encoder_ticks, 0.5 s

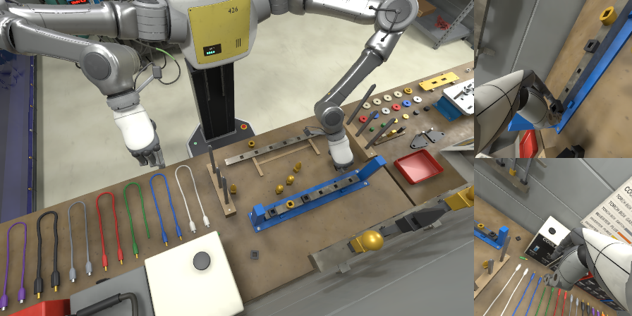R joints 107 98 -95 139 75 -64 69, 539 -328 1203, 0 0 -100, 100 -1 0, 22, tips 14 24 134, 16 78 135, 6 46 80, -11 44 71. L joints 85 58 -118 114 27 -61 87, 657 266 910, 7 39 -92, -98 19 1, 13, tips 15 -31 134, 16 -71 135, 7 -49 68, -11 -47 61. Torso joints 763. Base. Camera 881 -251 1727, -44 18 -88, 38 93 0
3271,3168,964,3626,2904,1318,2831,22,14,24,134,16,78,135,6,46,80,-11,44,71,3017,2710,710,3345,2357,1349,3042,13,15,-31,134,16,-71,135,7,-49,68,-11,-47,61,763,0,0,2048

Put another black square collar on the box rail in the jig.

3270,3169,964,3628,2903,1319,2832,22,15,24,134,16,77,135,6,47,80,-11,44,71,2978,2661,717,3183,2410,1383,3056,0,16,-43,131,18,-59,132,7,-49,68,-11,-47,61,763,0,0,2048
